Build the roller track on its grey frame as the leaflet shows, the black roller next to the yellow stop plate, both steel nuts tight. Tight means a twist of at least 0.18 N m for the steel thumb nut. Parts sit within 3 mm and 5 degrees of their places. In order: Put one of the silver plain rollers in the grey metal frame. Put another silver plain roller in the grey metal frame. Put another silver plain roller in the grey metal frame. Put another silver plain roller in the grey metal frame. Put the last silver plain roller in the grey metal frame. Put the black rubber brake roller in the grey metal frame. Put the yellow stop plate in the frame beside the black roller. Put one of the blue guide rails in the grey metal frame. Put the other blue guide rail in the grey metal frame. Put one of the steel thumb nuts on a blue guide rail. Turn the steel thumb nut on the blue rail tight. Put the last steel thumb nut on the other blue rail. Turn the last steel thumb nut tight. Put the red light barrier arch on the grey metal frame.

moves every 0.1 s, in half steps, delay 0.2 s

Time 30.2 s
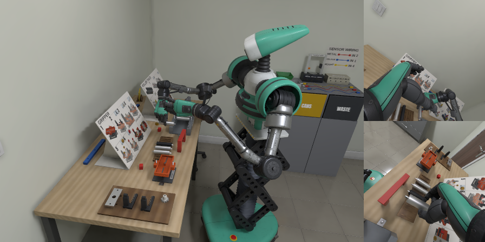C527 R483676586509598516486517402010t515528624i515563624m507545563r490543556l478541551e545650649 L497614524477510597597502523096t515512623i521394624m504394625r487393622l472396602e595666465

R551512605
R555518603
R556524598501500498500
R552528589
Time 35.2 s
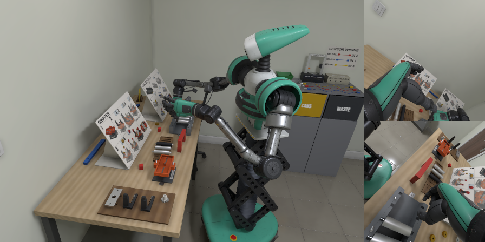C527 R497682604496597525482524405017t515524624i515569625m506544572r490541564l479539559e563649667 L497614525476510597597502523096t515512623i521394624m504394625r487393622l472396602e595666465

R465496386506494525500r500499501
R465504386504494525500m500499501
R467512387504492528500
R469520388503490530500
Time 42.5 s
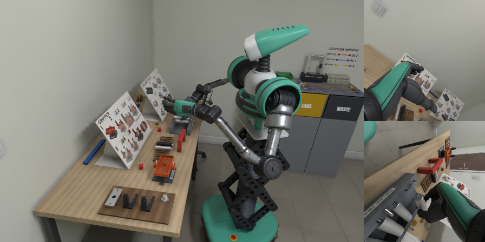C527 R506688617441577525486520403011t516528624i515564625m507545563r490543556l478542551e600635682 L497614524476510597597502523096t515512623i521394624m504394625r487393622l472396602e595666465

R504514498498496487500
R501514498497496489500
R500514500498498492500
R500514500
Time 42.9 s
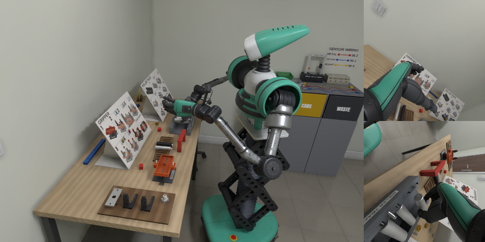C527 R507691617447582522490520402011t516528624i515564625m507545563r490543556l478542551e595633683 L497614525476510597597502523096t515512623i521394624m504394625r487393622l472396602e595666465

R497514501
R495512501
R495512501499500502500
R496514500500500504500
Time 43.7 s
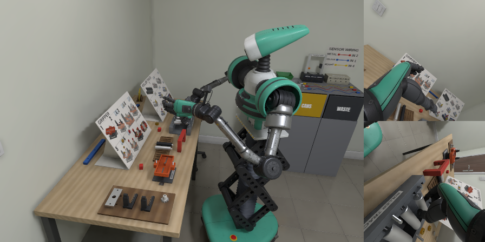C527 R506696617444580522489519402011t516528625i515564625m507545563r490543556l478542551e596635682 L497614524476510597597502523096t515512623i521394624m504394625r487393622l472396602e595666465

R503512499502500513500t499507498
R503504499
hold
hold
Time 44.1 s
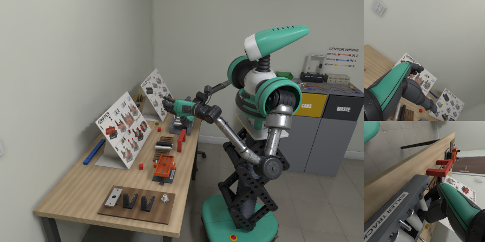C527 R506699617437574523487520403011t515528624i515564625m507545563r490543557l478542552e601638680 L497614525476510597597502523096t515512623i521394624m504394625r487393622l472396602e595666465

Rt500504499i501497499
Rt500501500i500500501
Rt500499500i500501500
Rt500498500i500501500
Rt500498500i500502499
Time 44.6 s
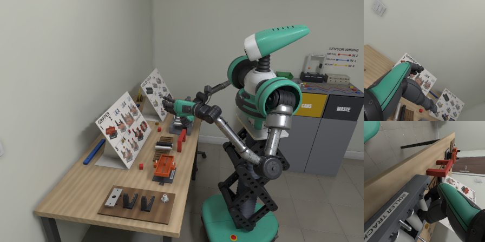C527 R506699617437574523487520403012t515528624i515565626m507545563r490543557l478542552e601638680 L497614525476510597597502523096t515512623i521394624m504394625r487393622l472396602e595666465

Rt500498500i500502500
Rt500498500m500500501r500500501l500500501
Ri500502500m500499505r500500503l500499501
R499492497m500498507r500500504l501497503
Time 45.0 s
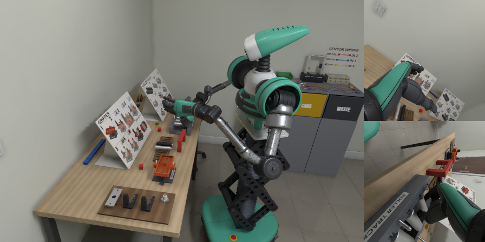C527 R506699617437574523488520403016t515525624i515567625m507545563r490543557l478542552e601638680 L497614524476510597597502523096t515512623i521394624m504394625r487393622l472396602e595666465

R495478492498502499500m500499507r499500504l501498504
R486458480493504496500m500500502r500497504l500499502
R475444464489506491500m500500502r500498504l500500502
R463442448487508490500m500500502r500498503l500500502
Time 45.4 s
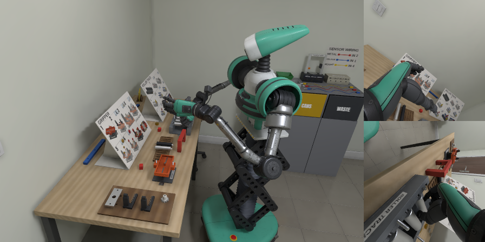C527 R506696616437575523487519403017t515524624i516569625m507543571r490542561l479539555e599638681 L497614525476510597597502523096t515512623i521394624m504394625r487393622l472396602e595666465

R458450438485508491500r500500502
R454460428485506494500m500500502r500500502l500500502
R455472420485504494500e430568449
R455480408489500496500l500500502e426580428
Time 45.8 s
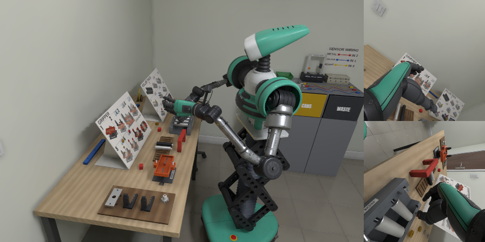C527 R499686605444580519483511402017t515524624i516569625m507543573r490540565l478539557e585643678 L497614525476510597597502524096t515512623i521394624m504394625r487393622l472396602e595666465

R455490396491498495500e423576414
R456498390498496496500e421564406
R459508389500496496500e424552401
R463518390505494499500e431542401
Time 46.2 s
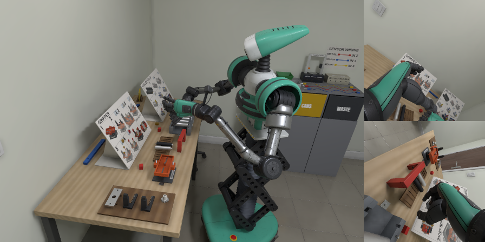C527 R490683587447584515482506402017t515524624i516569625m507543573r490540566l478539559e570658662 L497614525476510597597502524096t515512623i521394624m504394625r487393622l472396602e595666465

R466528393509494501500
R472538402512494503500
R477546417514494504500
R484546437513494505500
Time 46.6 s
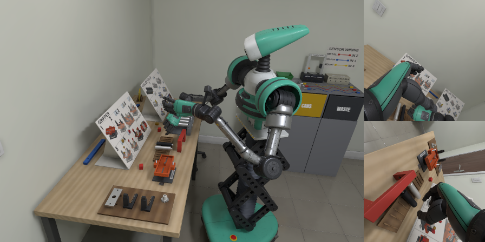C527 R483688565448584517486511402017t515524624i516569625m507543574r490540566l478539559e557664642 L497614524476510597597502524096t515512623i521394624m504394625r487393622l472396602e595666465

R490538459509494505500
R496526479505496503500
R500514493503498502500
R499506497
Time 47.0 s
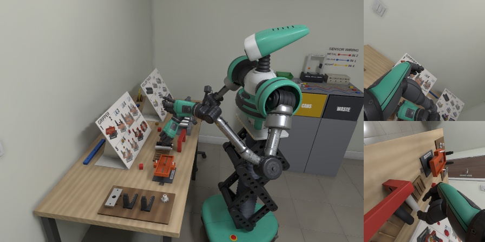C527 R480696554445581522489519402017t515524624i516569625m507543574r490540566l478539559e554666633 L497614524476510597597502523096t515512623i521394624m504394625r487393622l472396602e595666465

hold
hold
hold
R501506503
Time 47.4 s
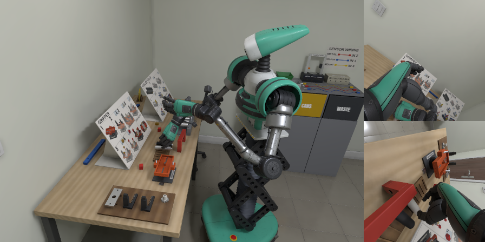C527 R479697553445580523490520403017t515524624i516569625m507543574r490540566l478539559e554666632 L497614524476510597597502523096t515512623i521394624m504394625r487393622l472396602e595666465

R501512505
R502522508
R502526508
R502530508500502500500
R500526507
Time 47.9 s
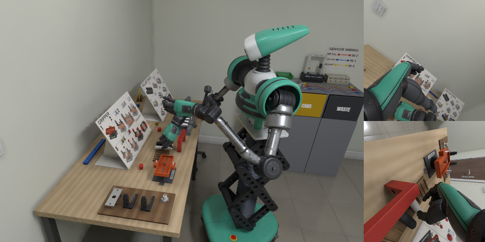C527 R480700554445580523490520403017t515524624i516569625m507543574r490540566l478539559e555667633 L497614524476510597597502523096t515512623i521394624m504394625r487393622l472396602e595666465

R501522505
R501516503
Ri500502501
R501508503
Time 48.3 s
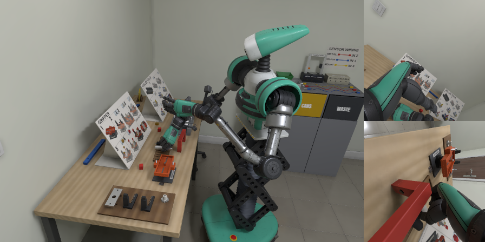C527 R480705555445580523489520403016t515524624i515568625m507543574r490540566l478539559e557667634 L497614524476510597597502523096t515512623i521394624m504394625r487393622l472396602e595666465

Ri500503501
Rt500505500i500497501
hold
Ri500496500
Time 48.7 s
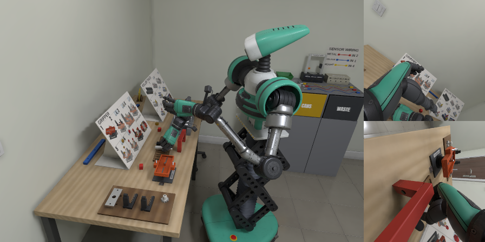C527 R480705555444580522489519403015t515525624i515567625m507543574r490540566l478539559e557667634 L497614524476510597597502523096t515512623i521394624m504394625r487393622l472396602e595666465

Rt500503499
Rt500508498i501492498m500500499r500500498l501500499
Rt501514496i502487496m500500497r500500497l501500497
Rt502517495i503484495
Rm500500497r500500497l501500497
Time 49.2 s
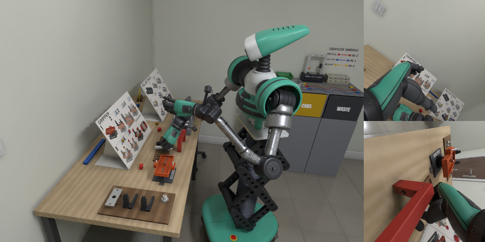C527 R480705555444580522489519403011t515528624i515563625m507543572r490540565l479539558e557667634 L497614524476510597597502523096t515512623i521394624m504394625r487393622l472396602e595666465

R499496502t501517495m500500497r500500497l501501498
R497480501499500497500m500500497l501501498
R492456505497500498500i502484495m500500497r500500497l500500498
R486430515496500500500t501511498i501489497m500500497l500500498
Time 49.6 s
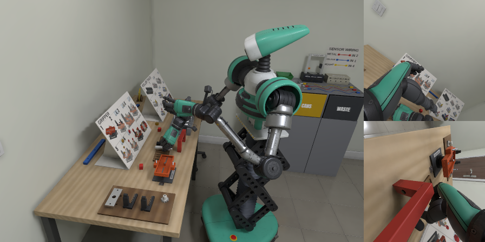C527 R480704555445580522489520403009t515529624i516563625m507543568r490540561l479540555e556667634 L497614524476510597597502523096t515512623i521394624m504394625r487393622l472396602e595666465

R487416534494500499500t501506499i501494498m500500497r500501497l500500498
R492416553494500499500t501508499i501493498m500500497l500501498
R503428574494502499500m500501498
R515440588t500510497i501491497r499501498
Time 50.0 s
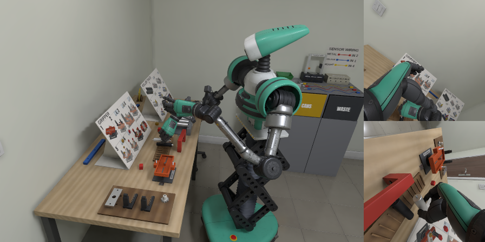C527 R478689561445582519489516402010t516528624i516564625m507544565r490541558l479540552e554663639 L497614524476510597597502523096t515512623i521394624m504394625r487393622l472396602e595666465

R528454598497502498500t501512497i502489497m500501499l500501499e539478579
R538468600t501513496i502487496
R547482600501502498500t501515496i502485496r500502499
R554492597503504499500t501516495i502484495
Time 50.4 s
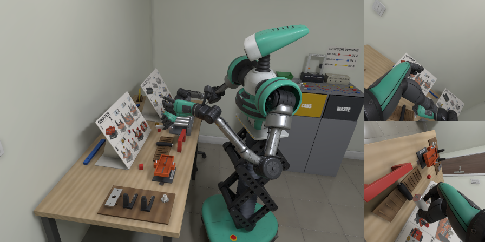C527 R482679579446582517488513402010t516529624i516563625m507545563r490542556l478541551e560659655 L497614525477510597597502523096t515512623i521394624m504394625r487393622l472396602e595666465

R560506591504504498500
R565518583505502499500
R566528569507502500500
R561536555509502501500e569446548
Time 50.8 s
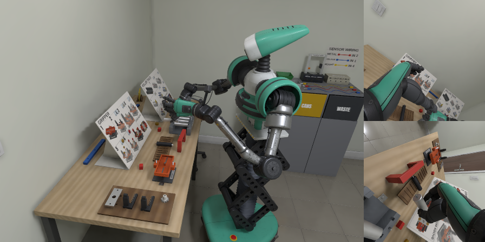C527 R493679597446582520487515402010t516529624i515563625m507545563r490543556l478542551e575648673 L497614525477510597597502523096t515512623i521394624m504394625r487393622l472396602e595666465

R547534538508502502500
R534528525506502501500
R521518512503502502500
R509508505t500513497i502487496
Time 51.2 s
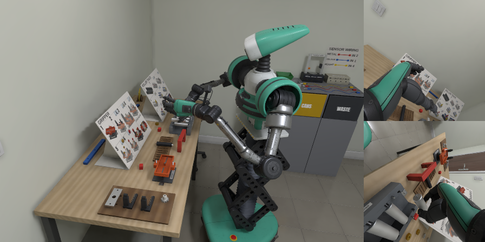C527 R503686606445580524486519403010t516529624i515563625m507545563r490543556l478542551e587639680 L497614524476510597597502523096t515512623i521394624m504394625r487393622l472396602e595666465

R502502501t500508498i501492498
Rt500506498i501493498
hold
Rr500500501
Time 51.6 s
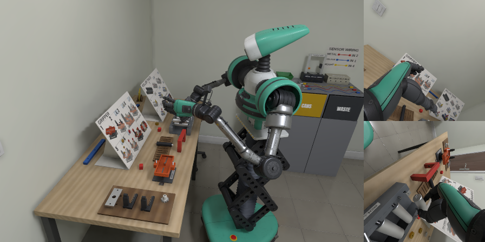C527 R504687607445580525485520403011t515528624i515564625m507545563r490543556l478542551e588639680 L497614524476510597597502523096t515512623i521394624m504394625r487393622l472396602e595666465

Rl500500501
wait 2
R503508499500500493500
R504516500499500486500
R502520501497500482500
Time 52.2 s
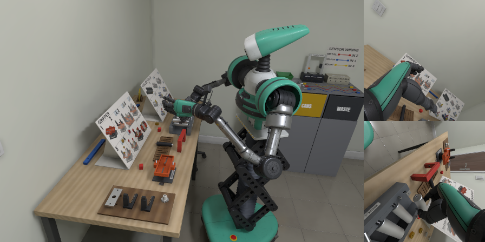C527 R505687607446581525485520403011t515528624i515563625m507545563r490543557l478542552e588639680 L497614525476510597597502523096t515512623i521394624m504394625r487393622l472396602e595666465

R500520500497500482500
R501518498
R501516498499500495500
R497514501
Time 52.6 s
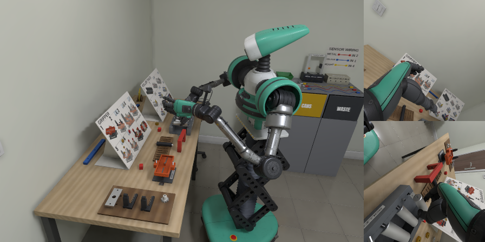C527 R505692607456586524487520403011t515528624i515563625m507545563r490543557l478542552e584640679 L497614525476510597597502523096t515512623i521394624m504394625r487393622l472396602e595666465

R495514501
R495512501501500503500
R496512500
R500514500501500510500
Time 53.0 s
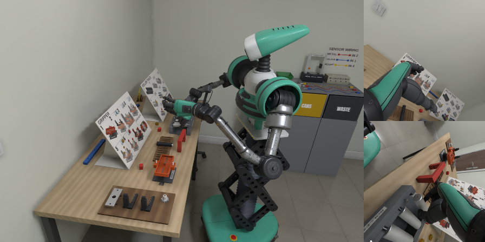C527 R504695607456587523487520403011t515528624i515563625m507545563r490543557l478542552e584641679 L497614525476510597597502523096t515512623i521394624m504394625r487393622l472396602e595666465

R503516499502500515500
R506518501504500521500
R505518499503500518500
R505512499502500513500
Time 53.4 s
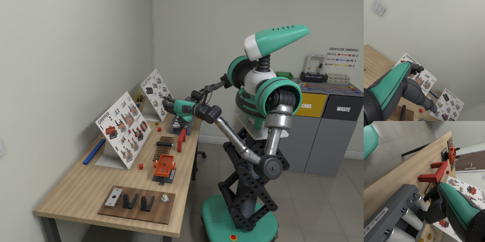C527 R504698607448582525486520403011t516528624i515563625m507545563r490543557l478542552e588643678 L497614524476510597597502523096t515512623i521394624m504394625r487393622l472396602e595666465

hold
hold
hold
Rt501504499i501497499
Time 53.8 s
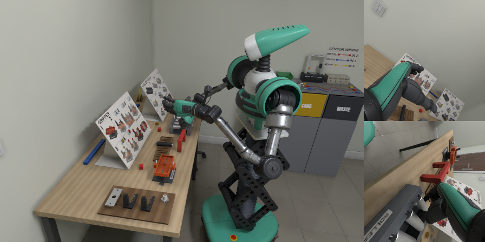C527 R505699607444579525484520403011t515528624i515563625m507545563r490543557l478542552e591644678 L497614524476510597597502523096t515512623i521394624m504394625r487393622l472396602e595666465

Rt500501500i500500501
Rt500499500i500501500
Rt500498500i500501500
Rt500498500i500502499
Rt500498500
Ri500503500m500500501r500500501l500500501
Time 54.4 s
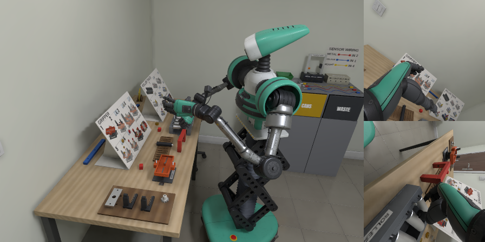C527 R505699607444579525484520403014t515526624i515565625m507545563r490543557l478542552e591644678 L497614524476510597597502523096t515512623i521394624m504394625r487393622l472396602e595666465

Ri500503500m500499505r500499502
R497492498m500499507r500497504l501497503
R493478496496502500500l501497503
R482462487488506500500m499500504r500498503l501498503
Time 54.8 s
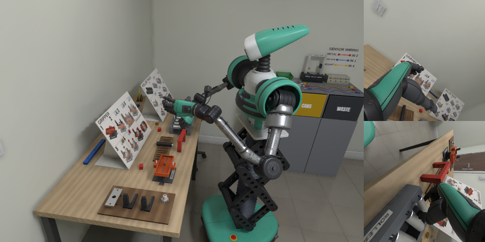C527 R505699607444579525484520403016t515524624i515568625m507544567r490542559l478541553e591644678 L497614524476510597597502523096t515512623i521394624m504394625r487393622l472396602e595666465

R468448476481510500500r500499503
R452448460476508502500m499500502r500500502l500500502
R442456442473506502500m500500502r500500502
R437472425473500502500m500500502r500500502l500500502
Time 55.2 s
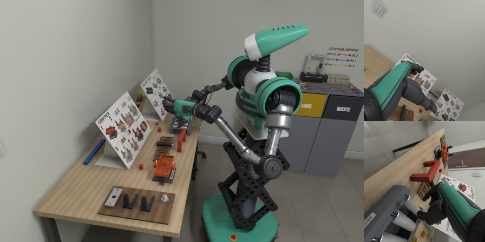C527 R499690602445581519479509403017t515524624i515569625m506543571r490540563l479539556e587646676 L497614525476510597597502523096t515512623i521394624m504394625r487393622l472396602e595666465

R442486414475496504500m500500502r500500502
R449504409478492506500l501500502
R458520407481490505500r500500501e461554433
R467534415484488504500e468544437
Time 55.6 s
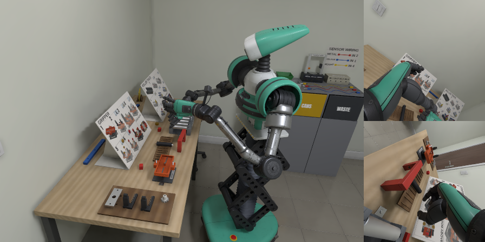C527 R487687585443582505481492402017t515524624i515569625m506543573r490540565l479539559e577657665 L497614525476510597597502524096t515512623i521394624m504394625r487393622l472396602e595666465

R476542427485488502500e475534448
R483540446488490500500e485520463
R491532464493492500500e491512476
R498520480e496506488
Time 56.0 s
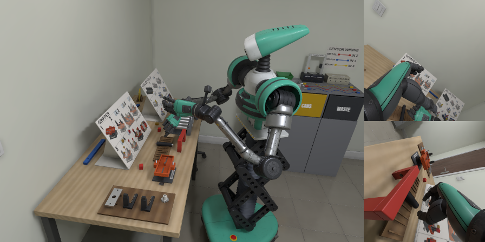C527 R482694570443582492488482402017t515524624i515569625m506543574r490540566l479539559e571665654 L497614524476510597597502523096t515512623i521394624m504394625r487393622l472396602e595666465

R502512492497498501500
hold
hold
hold
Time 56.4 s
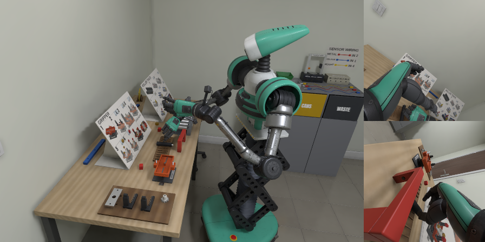C527 R481697567443581489490480402017t515524624i515569625m506543574r490540566l479539559e571665653 L497614524476510597597502523096t515512623i521394624m504394625r487393622l472396602e595666465

R500500500
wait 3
R499506497
R498514496500502500500
R497522493
R498526492500504500500
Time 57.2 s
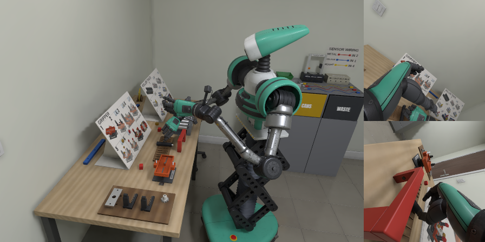C527 R481698567443581489490480403017t515524624i515569625m506543574r490540566l479539559e571666652 L497614525476510597597502523096t515512623i521394624m504394625r487393622l472396602e595666465

R499526490
R500526493
R499522497
R499516497
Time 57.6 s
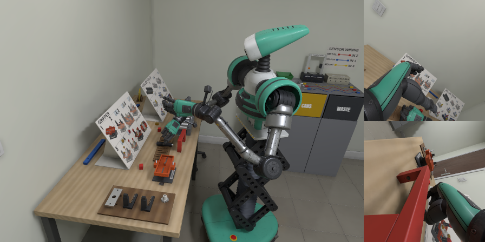C527 R481703566443581491488480403017t514524624i515569625m506543574r490540566l479539559e571667650 L497614524476510597597502523096t515512623i521394624m504394625r487393622l472396602e595666465

R499510497
Rt503500501
hold
Rt504499501
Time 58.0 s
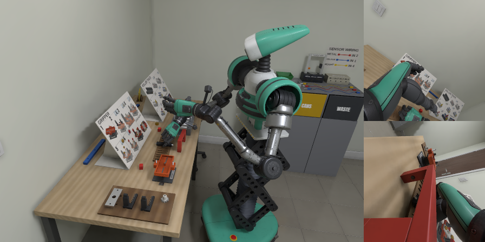C527 R481705565442581491488480403017t512524624i515569625m506543574r490540566l479539559e571668649 L498614525476510597597502523096t515512623i521394624m504394625r487393622l472396602e595666465

Rt503499500i499497500
Ri500497500
Ri500496500
Ri500496500
Rt503499501
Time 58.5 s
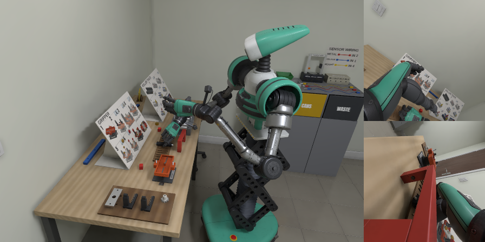C527 R481705565442581491488480403016t512523624i515567625m506543574r490540566l479539559e571668649 L498614525476510597597502523096t515512623i521394624m504394625r487393622l472396602e595666465

Rt503500501i500501500
Rt503505500i500497499r500501499l500501499
Rt504511498i502491497m500500497r500500497l500500498
Rt504516496i502485495r500500497l501500497
Rm500500497r500500497l501500497
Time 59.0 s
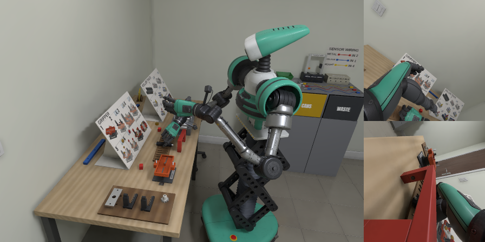C527 R481705565442581491488480403014t512524624i515564625m506543574r490540565l479539559e571668649 L498614525476510597597502523096t515512623i521394624m504394625r487393622l472396602e595666465

Rt505515496i502487496m500500497r500500497
R500502500m500500497r500500497l500500498
R500490507m500500497r500500497l500500498
R498472520499500497500t504514497m500500497l500500498
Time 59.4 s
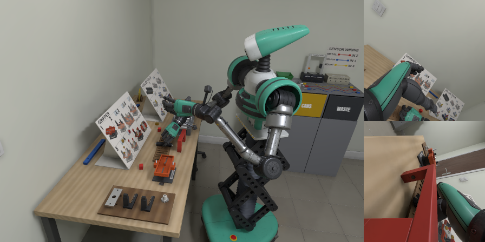C527 R481705565442581491488480403010t512527623i516561624m506543569r490540561l479539556e571668649 L497614525476510597597502523096t515512623i521394624m504394625r487393622l472396602e595666465

R494448541498502496500t502512498i501489497m500500497r500501497l500501498
R495432560496502495500t501506499i500494499m500500497l500501498
R498428578494502494500i500495499m500500497
R502430590492502493500t501508498i501493498m500501498r499501499l500501499e516446568
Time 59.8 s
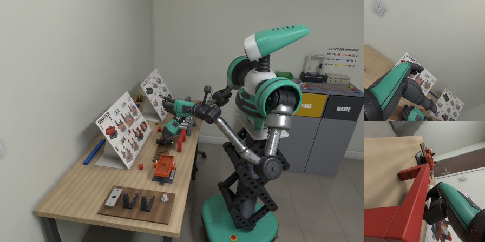C527 R480698571444582491487480403011t514527624i516562624m506543566r490540558l479540553e571663656 L497614524476510597597502523096t515512623i521394624m504394625r487393622l472396602e595666465

R509436598494502494500t500509498i501490497l500501499
R514442601494502494500t500511497i502489496m500501499r500501499
R520450603495500497500t500513497i502487496r500501499l500501499
R526456601t501515496i502486495e551426563
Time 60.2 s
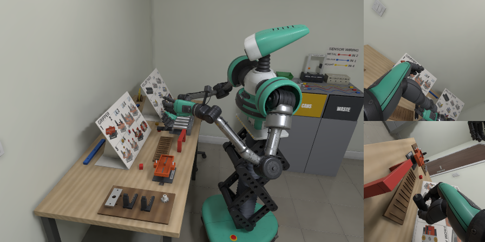C527 R481685588447584488485476404011t514527624i516562625m506544563r490541557l478541551e575651670 L497614525476510597597502523096t515512623i521394624m504394625r487393622l472396602e595666465

R533464597498498499500r500502499e560440547
R536472591500498500500t502516496i502485495e568468527
R540478589
R545484592502498501500
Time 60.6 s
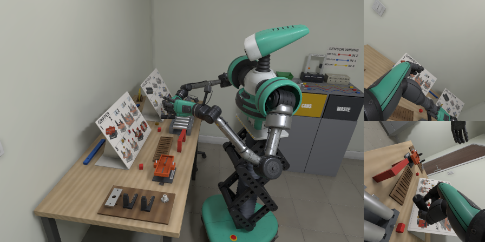C527 R486676607448584485485474405011t513527624i516561624m506545563r490543556l478542551e587639680 L497614525477510597597502523096t515512623i521394624m504394625r487393622l472396602e595666465

R551490598503500502500
R555498603505500503500
R557508604508502502500
R558518602508502502500
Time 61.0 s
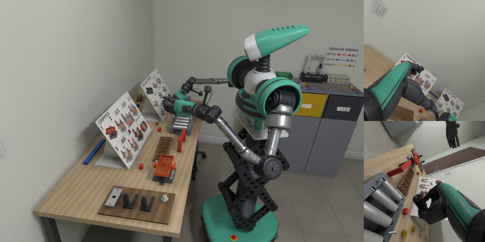C527 R495673625446583485487474404011t513527624i516561625m506545562r490543556l478542551e604644677 L497614524476510597597502523096t515512623i521394624m504394625r487393622l472396602e595666465

R556530598505502503500
R551540593505502503500t501516496e553508473
R544548582506504501500
R536550568
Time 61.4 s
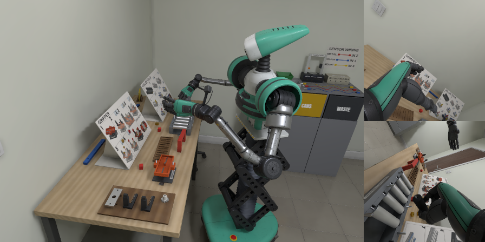C527 R506677645443581488487477404011t513527624i516561625m506545562r490543556l478542551e617647671 L497614524476510597597502523096t515512623i521394624m504394625r487393622l472396602e595666465

R525542548504502500500
R514530532
R507516516502502501500
R503506507
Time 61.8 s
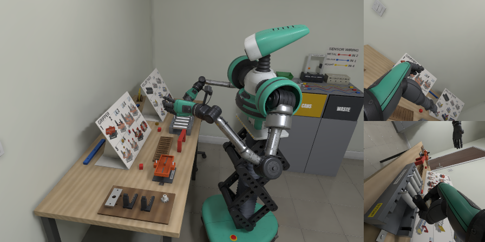C527 R512685658442581492486480403011t512527624i516561625m506545562r490543556l478542551e621649668 L497614525476510597597502523096t515512623i521394624m504394625r487393622l472396602e595666465

hold
R502500501501500498500
R500500500
hold
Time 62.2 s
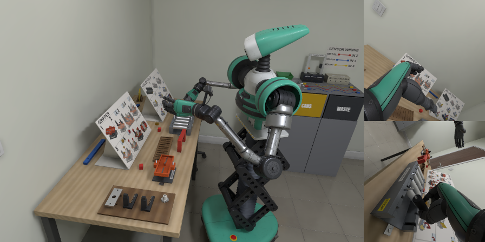C527 R512687659442581492485480403011t512527624i516561625m506545562r490543556l478542551e622649667 L497614525476510597597502523096t515512623i521394624m504394625r487393622l472396602e595666465

hold
R501506498500502493500
R502512497499502486500
R502516497497504482500
